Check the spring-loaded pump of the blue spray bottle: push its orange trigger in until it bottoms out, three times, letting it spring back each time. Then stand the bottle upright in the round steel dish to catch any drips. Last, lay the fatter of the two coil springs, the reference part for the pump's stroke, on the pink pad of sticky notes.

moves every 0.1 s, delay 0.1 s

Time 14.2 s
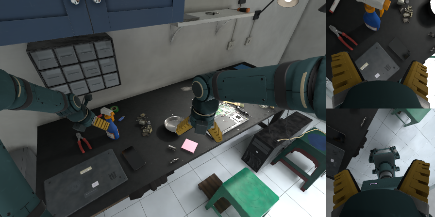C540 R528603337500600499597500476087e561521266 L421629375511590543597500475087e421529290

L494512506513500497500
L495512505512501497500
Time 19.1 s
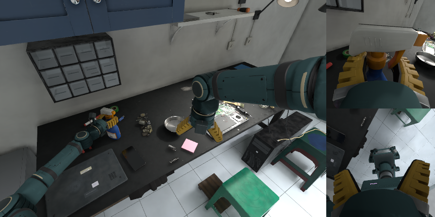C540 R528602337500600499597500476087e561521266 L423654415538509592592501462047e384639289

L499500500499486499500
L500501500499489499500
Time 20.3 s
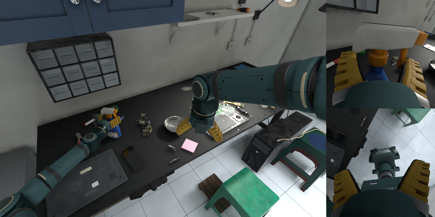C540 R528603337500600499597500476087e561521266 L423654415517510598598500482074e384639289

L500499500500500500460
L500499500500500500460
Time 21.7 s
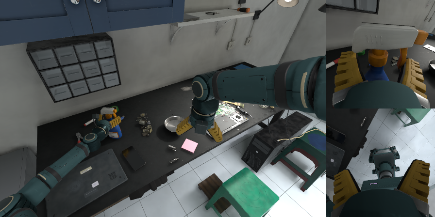C540 R528602337500600499597500476087e561521266 L423654415517509598598500483074e384639289

L500500500500500500460
L500500500500500500461
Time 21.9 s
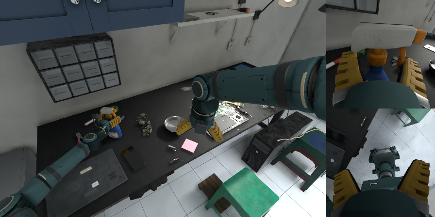C540 R528603337500600499597500476087e561521266 L423654415517509598598500483064e384639289

hold
hold
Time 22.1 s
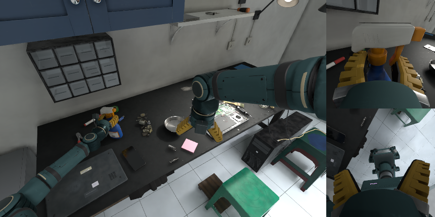C540 R528602337500600499597500476087e561521267 L422654415517509598598501483045e384639289

hold
hold
hold
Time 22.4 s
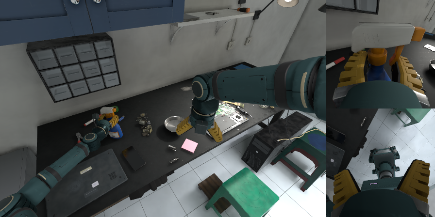C540 R528602337500600499597500476087e561521267 L423654415517509598598501483045e384639289

hold
L500501500500500499540
L500501500500500499540
L500501500500500499540
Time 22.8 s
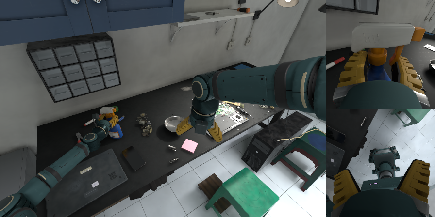C540 R528602337500600499597500476087e561521267 L422654415517509598598501483045e384639289

L500501500500500499540
L499501500499500499532
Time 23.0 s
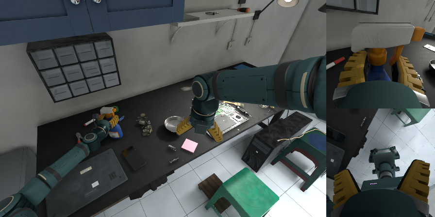C540 R528602337500600499597500476087e561521267 L423654415517509598598501482054e384639289

hold
L499499500500500500500
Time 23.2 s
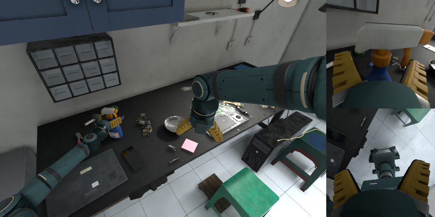C540 R528603337500600499597500476087e561521266 L423655415518510598598500482084e384639289

hold
L501500500500502500500
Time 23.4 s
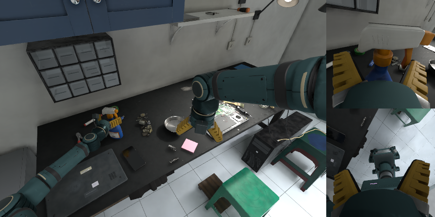C540 R528602337500600499597500476087e561521267 L422654415518510598598500482087e384639289

L503500499500506500500
L505499498500510500500
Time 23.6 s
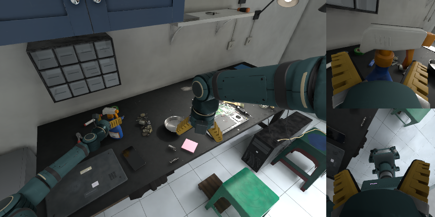C540 R528602337500600499597500476087e561521266 L423654415519510598598500481087e384639289

L505499496500513500500
L504499496500515500500
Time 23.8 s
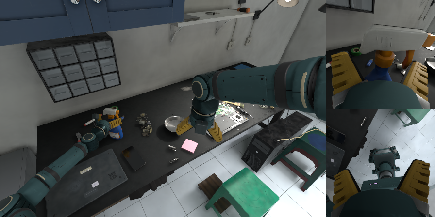C540 R528602337500600499597500476087e561521266 L424654415526510596597501474087e384638289

L501501497500517500500
L499501498500517500500
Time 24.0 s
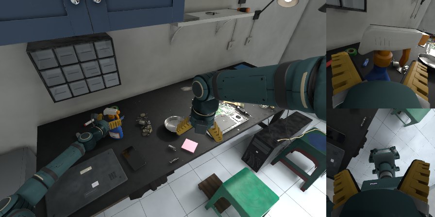C540 R528602337500600499597500476087e561521266 L425654414536510593593501463087e384638288

L497501499500517500500
L496500499500518500500
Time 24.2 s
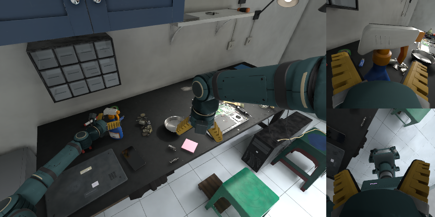C540 R528602337500600499597500476087e561521266 L424654413548510587588501452087e384639289

L496500499500518500500
L496500500500518500500
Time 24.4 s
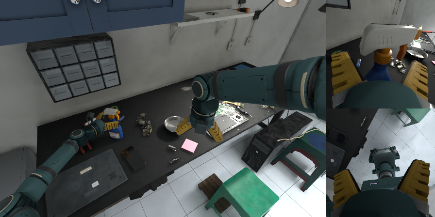C540 R528602337500600499597500476087e561521266 L424654413559510580581501441087e385639291

L496500501500517500500
L496500500500517500500
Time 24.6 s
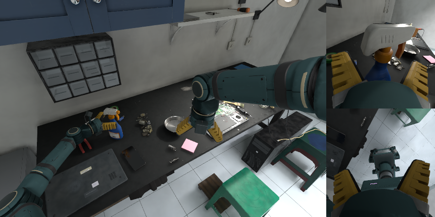C540 R528602337500600499597500476087e561521266 L423655413569510572572501431087e387638294

L496500500500516500500
L497500500500513500500
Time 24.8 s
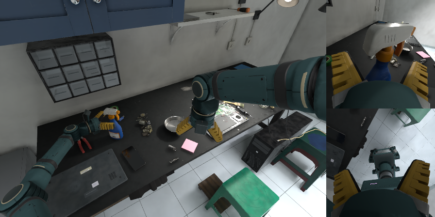C540 R528602337500600499597500476087e561521266 L422655413577510563563501422087e390636299

L498500500500510500500
L499499500500506500500
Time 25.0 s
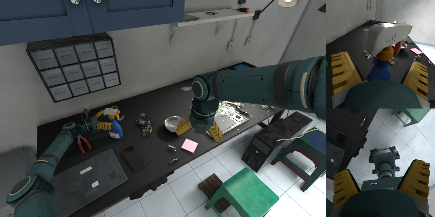C540 R528602337500600499597500476087e561521266 L421655413583510554555501416087e393635304

L500499500
hold
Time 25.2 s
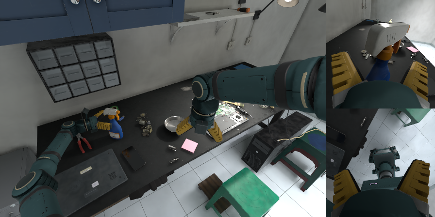C540 R528603337500600499597500476087e561521266 L421654413586509550550501414087e394634307

hold
hold
L508500502500500500468
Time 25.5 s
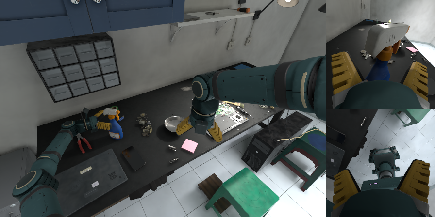C540 R528602337500600499597500476087e561521266 L421654413586510550550501413087e395634307

L514500504500500500460
L510500503500500500460
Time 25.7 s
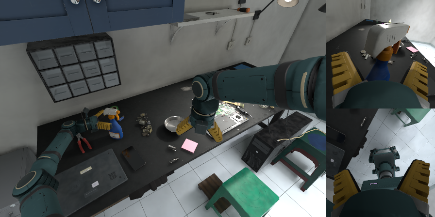C540 R528602337500600499597500476087e561521267 L423654414586509550550501413087e395634308

L503500501500500500460
L500500500500500500460
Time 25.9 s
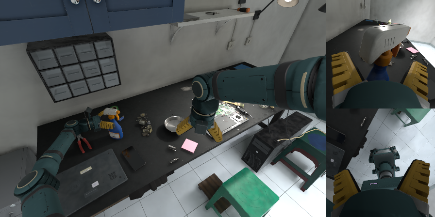C540 R528603337500600499597500476087e561521266 L424654414586510550550501413075e395634308

L500500500500500500460
L500500500500500500469
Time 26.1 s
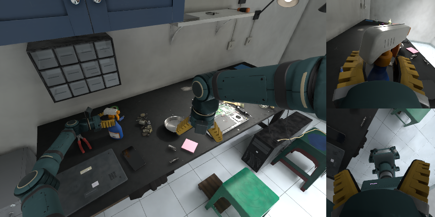C540 R528602337500600499597500476087e561521267 L425654414586510550550501413049e395634308

hold
hold
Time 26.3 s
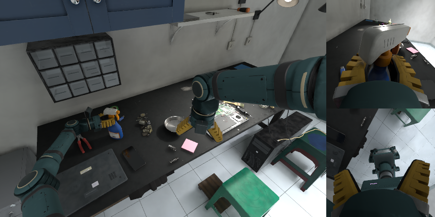C540 R528603337500600499597500476087e561521266 L425654414586510550550501413031e395634308

L500498500
L502488500
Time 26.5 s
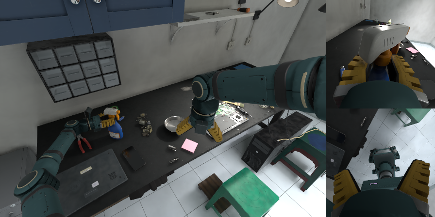C540 R528602337500600499597500476087e561521267 L425654414586510550550501413030e395634308

L505475501
L511462501
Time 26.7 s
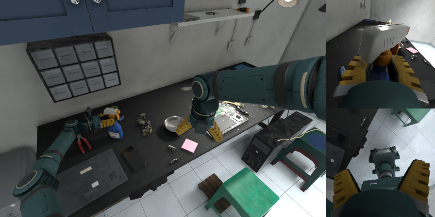C540 R528603337500600499597500476087e561521266 L425653414586510550550500413030e394633307

L519457501500499500500
L531467504500497499500
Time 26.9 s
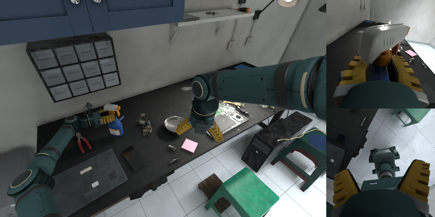C540 R528602337500600499597500476087e561521266 L427645414586510550550501413030e392629307

L542482507500495499500
L549493509500494500500
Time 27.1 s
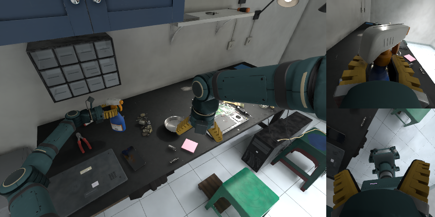C540 R528602337500600499597500476087e561521266 L433637415585510552552500414030e390626306

L550496510500494500500
L551497511500494500500
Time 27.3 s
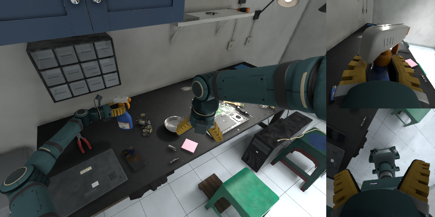C540 R528603337500600499597500476087e561521266 L444636417583510555556500417030e391626307

L551499512500494500500
L550500512500493500500
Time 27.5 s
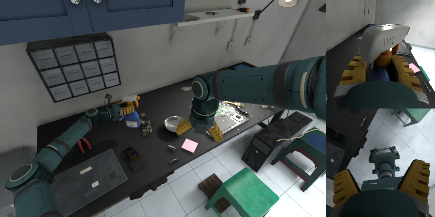C540 R528602337500600499597500476087e561521266 L455635420580509559559500419030e394626310

L554500511500493500500
L554499511500493500500
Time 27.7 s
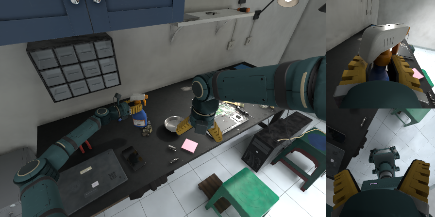C540 R528603337500600499597500476087e561521266 L465636422577509563563500422030e397626313

L551499511500494500500
L549500510500494500500
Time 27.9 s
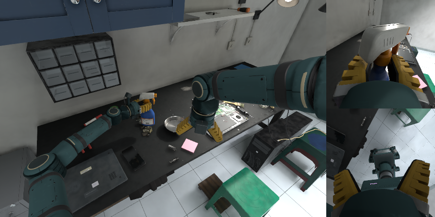C540 R528603337500600499597500476087e561521266 L480636426573509567568500426030e405624320

L550500509500494500500
L551500509500493500500
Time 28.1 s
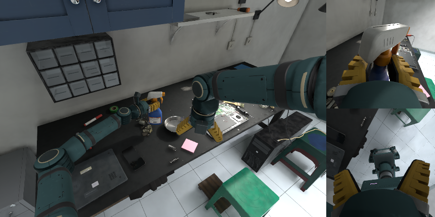C540 R528603337500600499597500476087e561521266 L488636427571509570570500428030e408624323

L552501510500493500500
L548505509500494500500
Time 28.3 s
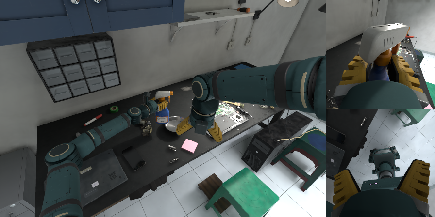C540 R528603337500600499597500476087e561521266 L499636429568509573573500432030e415623327

L544507507500494500500
L534507506499495500500
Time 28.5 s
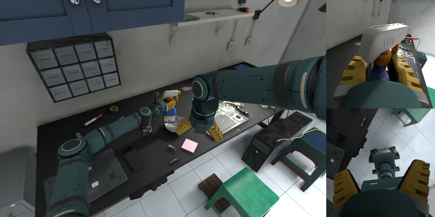C540 R528603337500600499597500476087e561521266 L512638432564509577577500436030e427622333

L522505504499496500500
L511503502
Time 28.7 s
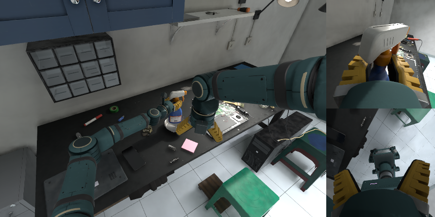C540 R528603337500600499597500476087e561521266 L517639433562509578579500438030e429622334

hold
hold
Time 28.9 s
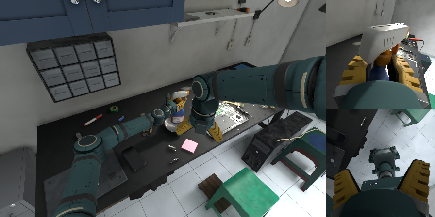C540 R528603337500600499597500476087e561521266 L520640433560509579580500440030e432622335

hold
hold
L500506499
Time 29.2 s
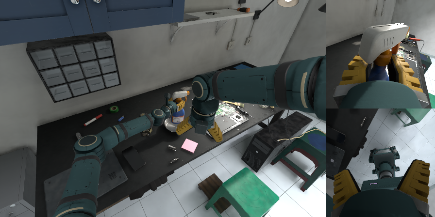C540 R528603337500600499597500476087e561521266 L520640433560510579580500440030e432622335

L500514499
L499519498
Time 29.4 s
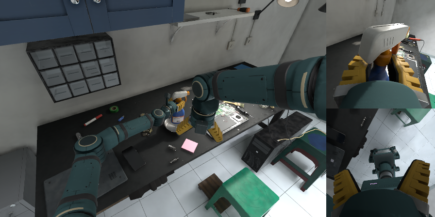C540 R528603337500600499597500476087e561521266 L520641433560510579580500440030e432623335

L499518498
L499515499
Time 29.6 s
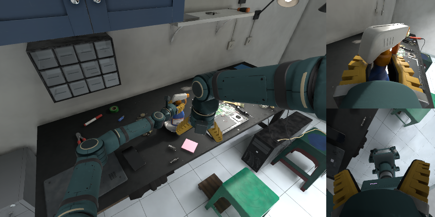C540 R528603337500600499597500476087e561521266 L520645433560510579580500440030e433627334

L501512499
L501508499
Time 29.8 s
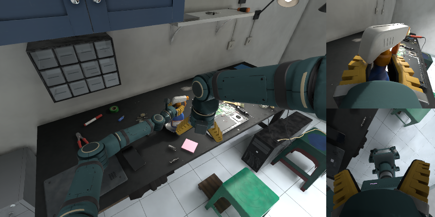C540 R528603337500600499597500476087e561521266 L520649433560509579580500440030e434631333

hold
hold
